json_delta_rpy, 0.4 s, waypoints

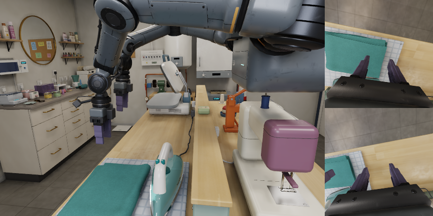R 560 -255 224, 9 0 -100, 0 -100 0, 58. L 555 -27 163, 5 0 -100, 0 -100 0, 53. Base. Camera 209 637 452, 17 -95 -25, -99 -16 -3

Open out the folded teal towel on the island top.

{"right": {"position": {"x": -0.1, "y": -0.2, "z": 0.0}}, "left": {"position": {"x": 7.0, "y": -12.0, "z": -119.6}, "rotation": {"roll": 0.1, "pitch": 2.6, "yaw": 0.1}}, "base": {"forward": -0.2, "left": -0.1, "turn_left": 0.0}}
